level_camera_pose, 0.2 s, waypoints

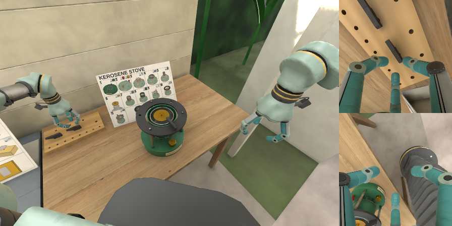R 302 379 282, 0 100 0, -38 0 -92, 65, tips 0 -41 143, 35 20 142, -35 20 143. L -515 548 461, 1 100 -1, -55 1 83, 31, tips 0 24 146, 20 -12 146, -20 -12 146. Base. Camera 639, 0 72 69, 100 0 0
R575595320500600500462500408065t500500500i500500500m500500500 L371637365501600499445501583031t500500500i500500500m500500500 B500500500

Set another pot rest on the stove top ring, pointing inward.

R576595320500600500462500408065 L371640365500600500445500583031
